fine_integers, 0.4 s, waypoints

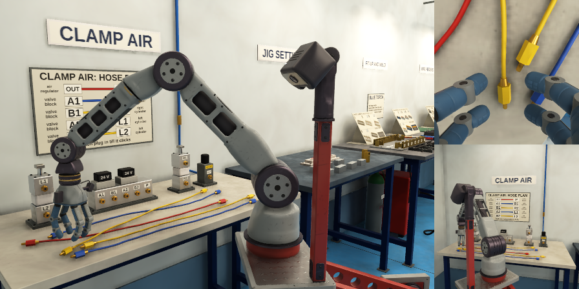R 888 -29 58, 2 4 -100, -90 44 0, 35, tips 18 -26 147, 18 26 147, -18 26 147, -18 -26 147. Base. Camera 524 998 474, -7 -99 -15, -100 7 -1
88756,-2854,5821,-16375,26381,372,3544,1842,-2551,14682,1842,2593,14677,-1842,2595,14677,-1842,-2618,14679,0,0,0

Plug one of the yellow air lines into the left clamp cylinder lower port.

88952,-3225,3029,-16367,26366,356,1561,1842,-2178,14740,1842,2142,14643,-1842,2144,14643,-1842,-2168,14644,-19,-8,-2
